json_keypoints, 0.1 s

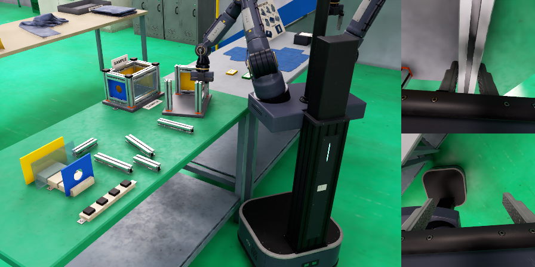R 333 -296 351, 0 0 -100, 0 -100 0, 110. L 312 403 75, -23 12 -96, -47 -88 0, 30. Base. Camera -1457 961 888, 83 -26 -49, -30 -95 0
{"right": {"points": [333.4, -296.0, 470.7, 333.2, -230.9, 350.8, 333.2, -360.9, 350.6]}, "left": {"points": [340.4, 388.3, 191.0, 300.9, 380.9, 75.2, 324.1, 424.8, 75.1]}, "base": [0.0, 0.0, 0.000]}

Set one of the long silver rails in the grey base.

{"right": {"points": [333.4, -296.1, 470.8, 333.3, -231.0, 350.8, 333.3, -361.0, 350.7]}, "left": {"points": [340.9, 388.3, 164.6, 304.3, 385.1, 48.6, 322.8, 420.3, 48.6]}}
